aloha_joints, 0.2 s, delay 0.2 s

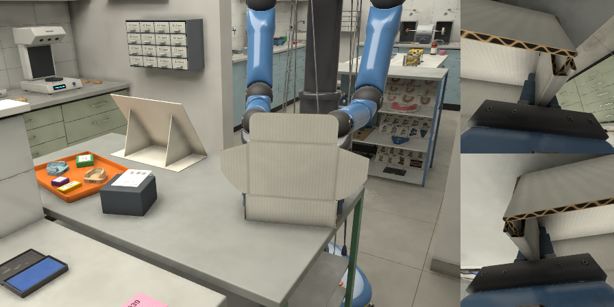R joints -10 20 76 -3 -73 6, 639 -124 23, 40 2 -91, -9 100 -1, 13. L joints -15 19 78 -9 -75 20, 625 101 25, 41 5 -91, -8 100 2, 14. Torso joints 792. Base. Camera 1576 103 526, -90 -27 -35, -28 96 -2
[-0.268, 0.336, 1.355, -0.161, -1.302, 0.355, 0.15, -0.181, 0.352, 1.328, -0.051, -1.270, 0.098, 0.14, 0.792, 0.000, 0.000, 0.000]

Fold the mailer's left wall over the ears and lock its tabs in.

[-0.271, 0.354, 1.269, -0.177, -1.247, 0.366, 0.12, -0.188, 0.356, 1.296, -0.075, -1.242, 0.106, 0.00, 0.790, 0.000, 0.000, 0.000]
